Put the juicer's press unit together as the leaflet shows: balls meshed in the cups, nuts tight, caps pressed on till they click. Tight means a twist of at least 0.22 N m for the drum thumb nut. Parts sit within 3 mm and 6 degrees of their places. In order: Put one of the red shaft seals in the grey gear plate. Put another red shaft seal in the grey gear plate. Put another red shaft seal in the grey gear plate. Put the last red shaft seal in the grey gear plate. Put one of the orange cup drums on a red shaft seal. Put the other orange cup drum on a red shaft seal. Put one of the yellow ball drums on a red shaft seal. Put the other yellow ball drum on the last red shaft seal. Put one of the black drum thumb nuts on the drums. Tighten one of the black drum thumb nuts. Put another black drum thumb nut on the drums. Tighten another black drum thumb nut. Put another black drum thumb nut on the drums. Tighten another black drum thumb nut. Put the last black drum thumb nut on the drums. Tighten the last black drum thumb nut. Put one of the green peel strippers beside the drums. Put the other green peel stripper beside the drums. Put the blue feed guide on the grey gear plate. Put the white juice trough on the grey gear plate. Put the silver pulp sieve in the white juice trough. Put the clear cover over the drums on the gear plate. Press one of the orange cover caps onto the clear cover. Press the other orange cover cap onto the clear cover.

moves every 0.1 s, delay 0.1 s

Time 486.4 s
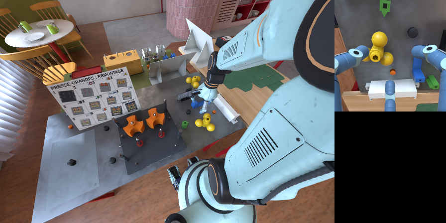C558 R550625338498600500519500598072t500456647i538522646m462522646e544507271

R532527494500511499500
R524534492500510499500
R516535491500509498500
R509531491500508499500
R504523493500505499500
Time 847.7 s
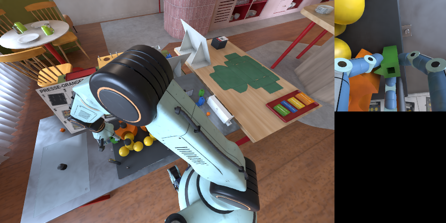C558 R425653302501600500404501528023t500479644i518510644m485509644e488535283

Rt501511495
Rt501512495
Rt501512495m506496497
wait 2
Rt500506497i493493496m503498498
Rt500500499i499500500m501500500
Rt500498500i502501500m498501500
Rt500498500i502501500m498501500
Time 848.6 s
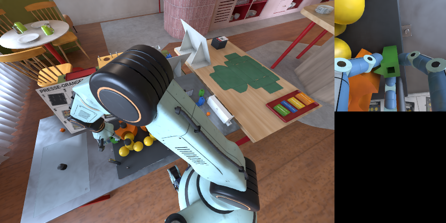C558 R425653302501600500404501528025t500478644i519511644m484509644e488535283

Rm498501500
Rt500499500
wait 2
R500494499
R501487499
R501479499t500501500
R500473499
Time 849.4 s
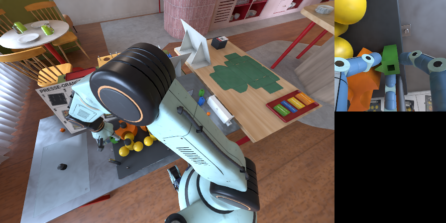C558 R425650302501600500404501528029t500476644i520511644m482510644e489533283

R501466500500500501500t500499501i501500501m497502501
R504460501t500497501i503502501m495503501
R511458505t500496502i503502502m494503502
R518458509t500496501i503503501
R526467516m497502501
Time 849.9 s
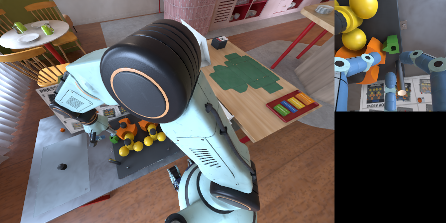C558 R427631303500600500404500528035t500474646i522512645m478513645e499525280

R532478522500501500500
R535489526i501501500
R537497527t500499500i502501500m499501500
R539502526
R540502526t500499500m499500500
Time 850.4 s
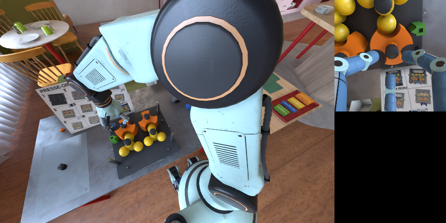C558 R445621314499600500404499529041t500472646i524514646m475515646e514517280

R540502524m499500500
R540502524500501499500t500499500
R538501524
R538500526m499501500
R538500526t500499500
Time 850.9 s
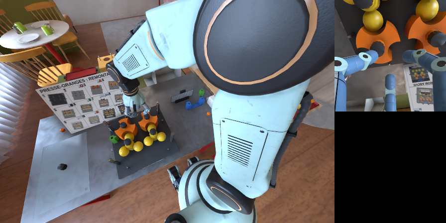C558 R467622328499600499404499529043t500470646i526515646m474515647e524513281

R539501525i501500500
R539501526
R539501526t500499500m499500500
R539502527501501499500
R539502527i501501500
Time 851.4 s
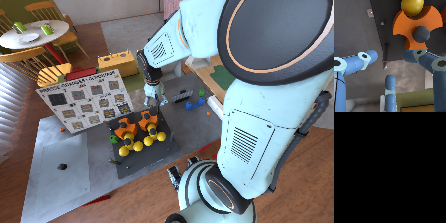C558 R489622342499600499404500529045t500469646i526515646m473516647e531512283

R538502527
R538501527t500499500
R537501526500501500500
R538502527i501500500m499501500
R539503526
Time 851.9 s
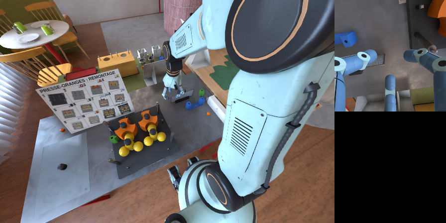C558 R510623356499600499405499531047t500468646i527516646m473515647e535513288

R539502526
R538502525
R537502525t500499500i501501500m499500500
R539502527501501499500
R540502527
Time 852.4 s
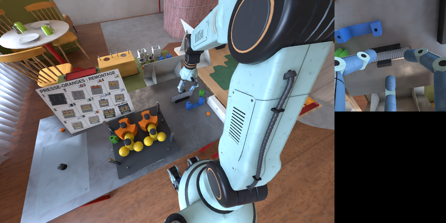C558 R531624370499600499405499531049t500468646i528516646m472516647e540517297

R539501526
R540501527t500499500m499501500
R540504526500501499500
R539508526
R535515525
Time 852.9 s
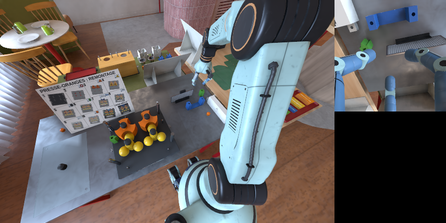C558 R553625385499600499405500532051t500466646i529517646m471517647e547524308

R531524523
R523531517
R516535512
R509533507
R503529503
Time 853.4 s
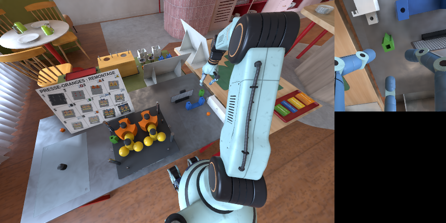C558 R568639395500600499405500532052t500466646i529517646m470517647e554535320

R500522500
R499516500
R499508500
hold
hold
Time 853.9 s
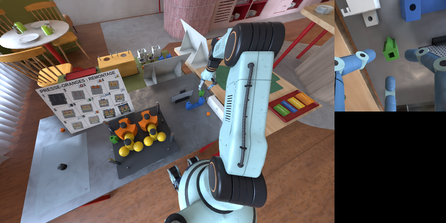C558 R569649396500600499405500532052t500466646i529517646m470517647e555540324

hold
R501502500
R500504501m501499499
R500506500t500504499i495497499m506497498
R499509500t500499500i500500501m501500500
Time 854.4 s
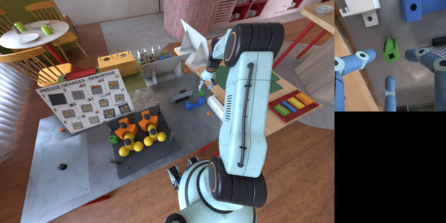C558 R569651396500600500405500532051t500466646i529517646m471517646e555541325

R499512499t500505499i494496498m506496498
R500513499t500499501i501501501m498501501
R500512500t500504499i495497498m504497499
R500512500t500498501i502501501m498501501
R500511500t500500501m499501501
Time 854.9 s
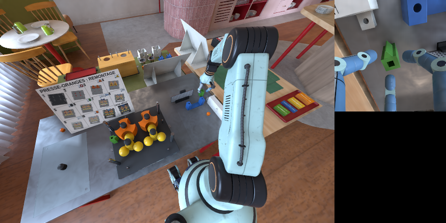C558 R569657396500600500405500532043t500469646i525514645m475514646e555543327

R500510500t500499501
R500507500501501500500
R500505500
R500502500500500500500
hold
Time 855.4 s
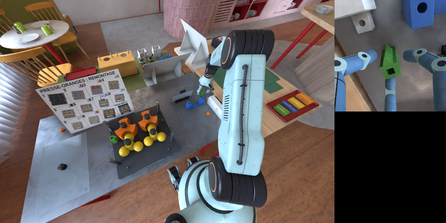C558 R569661396500600500406500533046t500468647i527515646m473516647e556545328

hold
Rt500503499i497498499m504498499
Rt500513496i485492494m515491494
Rt500505499i495497499m505497499
Rt500513495i484491493m516491493
Rt500496502i506503503m494503503
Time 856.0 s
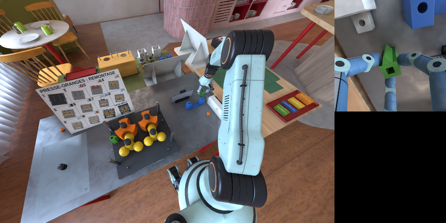C558 R569661396500600500406500533028t500476645i518511644m482511644e556546328

Rm493504503
Rt500501500i498499500m502498500
Rt500511496i486492494m515491493
Rt500518492i477487488m524486487
Rt500500501i501501501m500500501
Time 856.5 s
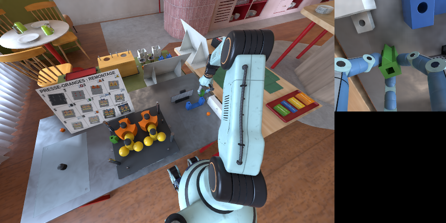C558 R569661396500600500406500533024t500478645i516509644m483510644e556546328

Rt500503499i497499499m504497498
Rt500504499i496499499m505496498
Rt500509496i490495495m511493494
Rt500510496i489495495m511492494
hold
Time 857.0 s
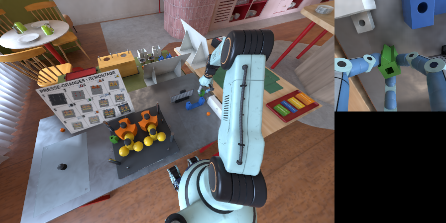C558 R569661396500600500406500533023t500478645i516509644m483510645e556546328

Rm511492494
hold
hold
R500495500i491495495
R500489500
R500483500
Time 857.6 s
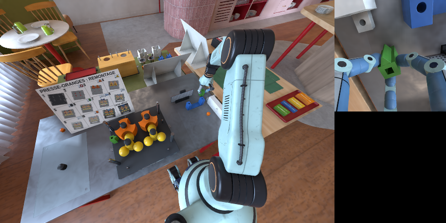C558 R569660396500600500406500533023t500478645i515509644m483510645e556545328

R500477499
R499471497500504500500
R498467496500508500500
R497462494500512500500
R496460493499516500500
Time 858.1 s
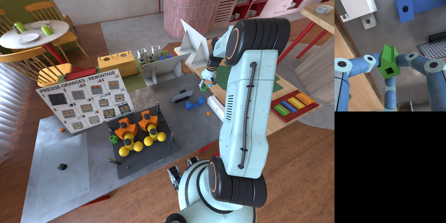C558 R568645395500600501409500541023t500478645i515509644m483510645e555538323

R495459491499517500500
R493460489500517500500
R490465486500518500500
R486473484499518500500i492495496m511491494
R482480482499517500500
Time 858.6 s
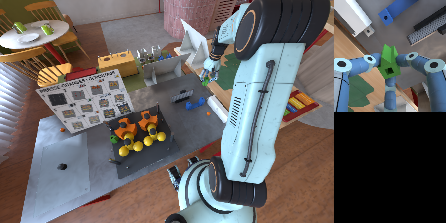C558 R564624389500600501427500568023t500478645i515509644m483510645e552526311

R478485479500517500500
R474490476500517501500
R470494473499518501500
R468497472499518500500
R468499472500517500500
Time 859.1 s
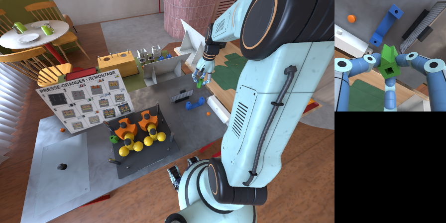C558 R550618376500600500454500589023t500478645i515509644m483509645e546518299

R467500471500517501500
R467499471499517501500
R468499471499517500500
R468499471499518500500
R468499471499518501500i493495497m510491494
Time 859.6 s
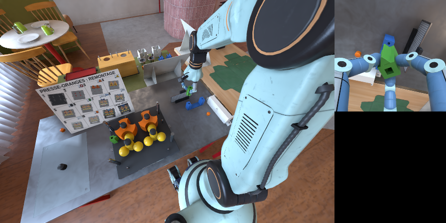C558 R532618360501600501485500599023t500478645i515508644m483509645e541512286

R467499471500517501500
R467500471500517501500
R468500470499517501500
R467499470499518501500i493496497m509491495
R466500471500518500500t500508496i494496497
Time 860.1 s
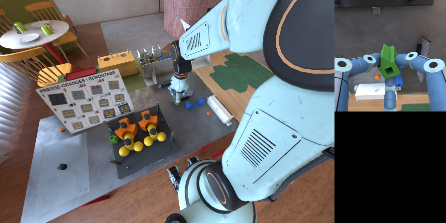C558 R514617344500600500518500598023t500478645i516508644m483509645e540508276

R466503472500517500500m508492495
R467508474499516501500t500508497
R473516483499511501500m509492495
R479523491499506501500t500510496i492495496m510491494
R486524498
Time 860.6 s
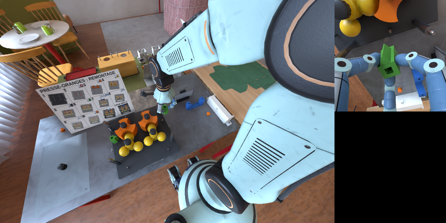C558 R497622332501600500544499590023t500478645i516508644m483509645e538508274

R490522500
R494517501t500509496i494496497m509492495
R497512500
R498506500
hold
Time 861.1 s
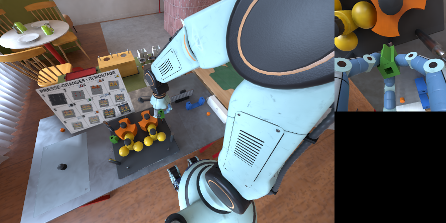C558 R493632331500600499544500590023t500478645i515508644m483509645e532511280

hold
hold
R501502500501501500500
R501505500
R501508500500501500500
R501509501499502501500
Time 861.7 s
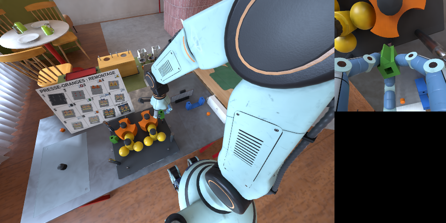C558 R493633331500600500545500589023t500478645i515508644m483509645e532511281

R501510501499502501500i495497497
R502511501500502500500
R501511501500502500500
R501510501500502501500
R501508501t499511496i493495497m510491494
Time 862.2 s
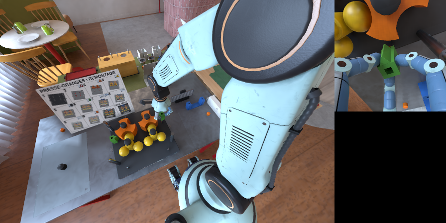C558 R493639332499600499548501587023t500478645i515508644m483509645e530513284

R500505500500501500500t499511495
R500502500m511490493
Rm510491494
R500500500t499509496i494496497
hold
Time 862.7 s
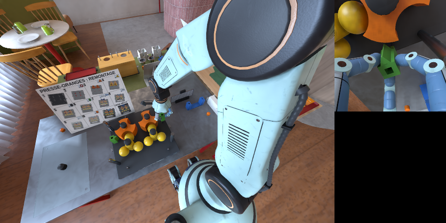C558 R494641332499600499550501587023t500478645i515508644m483509645e529514286

Ri496496498m509492495
hold
R500501500
R500502499
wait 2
R500501500
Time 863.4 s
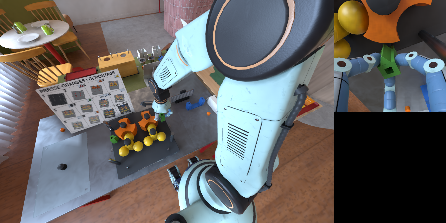C558 R494642332499600499550501587023t500478645i516508644m483509645e529514286

R500502500
R500502500
R500502500
R500503500
R499503500
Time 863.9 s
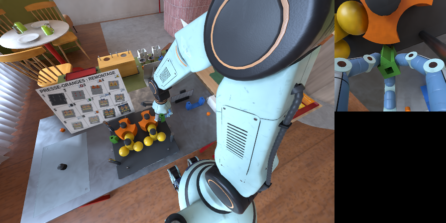C558 R494643332499600499550501587023t500478645i516508644m483509645e528514287

R499502500
R500502500
R500502500
R500503500t499509496i496497498m508491495
R500503500
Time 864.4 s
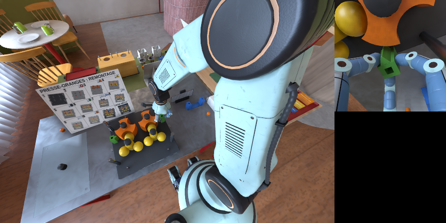C558 R493644332499600499550501587023t500478645i516508644m483509645e527515288

R500502500
R500502500
R500503500
R500504500
R500504500t499506497i501500500m504494497
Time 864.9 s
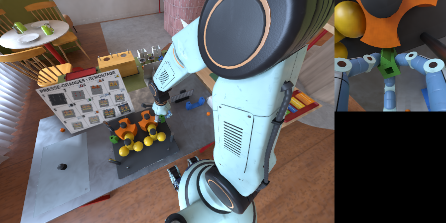C558 R493646332499600499550501587023t500478645i516508644m483509645e527515289

R500505500
R500505500i500500499
R500505500t499508497i496498498m506492496
R500505500t499509496i494496497m509491495
R500505500t499510496i492495497m510490494
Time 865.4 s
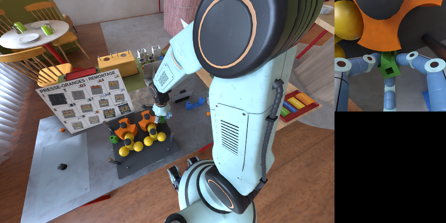C558 R493649332499600499550501587024t500478645i516509644m483509645e526516290

R500505500
R500505500t499510496i494496497
R499505500t499510496
R499504500t499509496i496497498m509491495
R500503500
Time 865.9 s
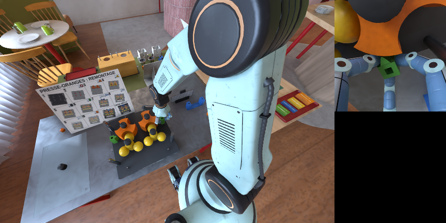C558 R493652332499600499550501587023t500478645i515508644m483509645e524518292

R500502500i497497498m508492495
R500502500t499509497
R500502500t499508497
R501502499t499508497
R500502499
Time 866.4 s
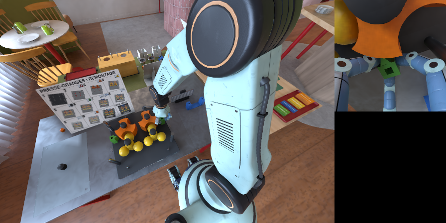C558 R493653332499600499550501587023t500478645i516508644m483509644e524518293

Rt499510496i495497498m509491495
R500503500t499511495i492495497m511490494
R500500500t499513494i490494495m513488492
Rt499513494
Rt499513494
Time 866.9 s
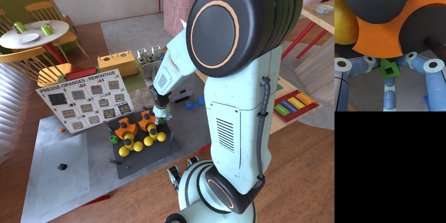C558 R493653332499600499550501587023t500478645i515508644m483509644e524518293

Rt499513494
hold
hold
Rt500507498i495497498m507494497
Rt500499500i499500500m501500500
Rt500498500i502501500m498501500
Rt500497500i502501500m498501500
hold
Rt500499500
Rt500501500
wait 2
R500494500
R501487500
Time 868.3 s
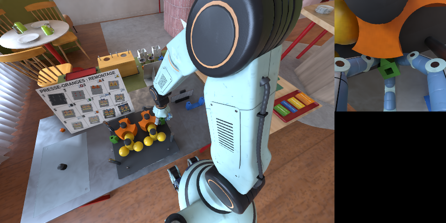C558 R493653332499600499550501587028t500476645i517510644m481510645e524518293

R501480499
R501474499
R501466499i504502500m498501500
R501461500500499499500t500498501i505503501m496503501
R505461502500494499500t500497501i506504502
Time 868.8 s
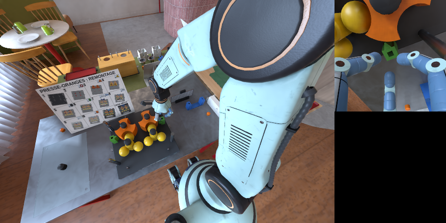C558 R494638331499600500550501587030t500476645i519510644m480511645e529513285

R511464505500488499500t500496501i505503502m496503501
R518472509500480500500t500497501m497502501
R522481513500473500500t500497501i503502501m497502501
R524490516500470499500
R524496519500469499500t500498500
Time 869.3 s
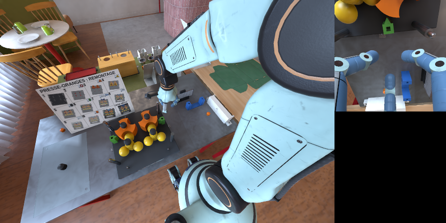C558 R502623336499600500516500599042t500471647i525514647m475514646e537508275

R524500521500469499500i501501500m499501500
R525504522500469499500t500498500i501501500m498501500
R525506523500469500500i501501500
R525505522500469500500t500498500i502501500
R525506522501469499500
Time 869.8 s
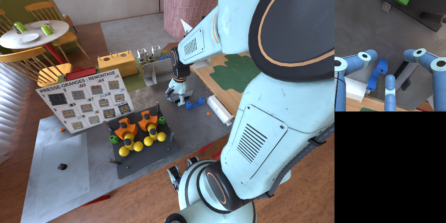C558 R516624347499600499459500591046t500469647i527515647m473516647e538510280

R524506522501469499500m499501500
R524506522500469499500t500499500
R525506522501470500500t500499500i501501500m498501500
R526509521501469500500t500499500
R525514519500469499500
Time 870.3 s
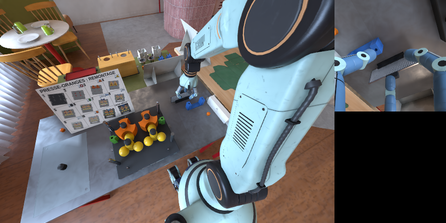C558 R530627359499600500415500553050t500467647i528516647m471517647e540513289

R520523516500474499500
R515531512501480500500
R509532507501487500500
R505529503501492500500
R502522501501495500500
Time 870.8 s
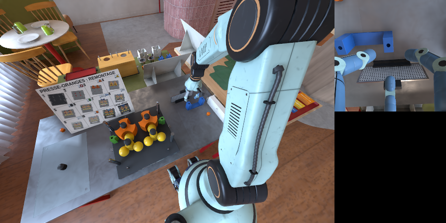C558 R539641366500600499401500517051t500467647i529517647m470517647e541519301

R502516501500497499500
R501508500500498499500
R500503500
hold
hold
hold
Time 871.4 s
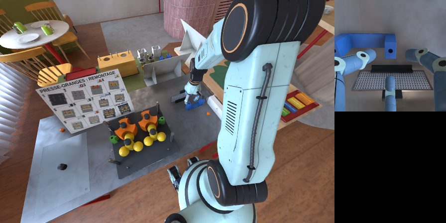C558 R539647366500600500401500512051t500467647i529517647m470517647e541522306

R500502500
R500505500m501500500
R500508500
R500510500t500501499i498499499m502499499
R501512499t500501500i499499500m501499500
R501514499t500501500i498499500m501499500
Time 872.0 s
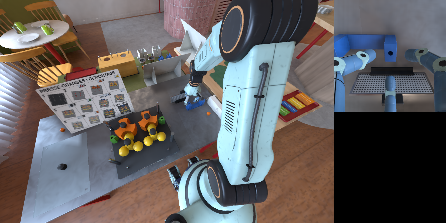C558 R539650366500600500401500512050t500467647i529517647m471517647e541524308

R501515500t500504499i494496498m506497498
R500515501t500501500i499499500m501500500
R500512500
R500510500m498501501
R500508500500500501500
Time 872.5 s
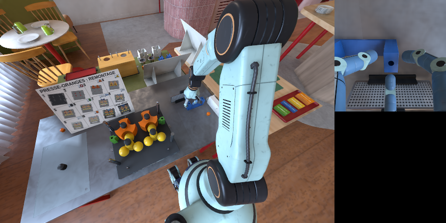C558 R540658366500600500401500512044t500469646i526515646m474515646e541527312

R499506500i501501500
R500503500
hold
hold
Rt500504500i496498500m503498500
Rt500507498i491495497m509495497
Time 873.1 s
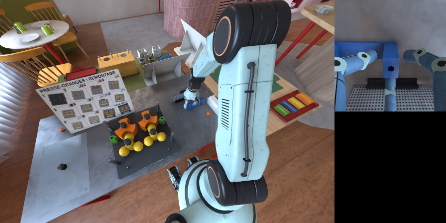C558 R540661366500600500401500512046t500469646i527516647m473516646e541529314

Rt500504500i497498500m503498500
Rt500509497i489493496m511493496
Rt500501501i500500501m500500501
Rt500506498i492495497m508495497
Rt500511496i485491493m515492493
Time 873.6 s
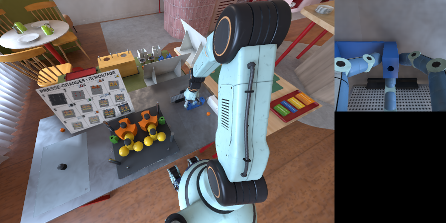C558 R540661366500600500401500512026t500478645i518510645m482510644e541529314

Rt500521490i474485484m525486484
Rt500523488i472484480m527484481
Rt500521489i475485482m524486483
Rt500518490i478487485m521488486
Rt500516492i480488487m518490489
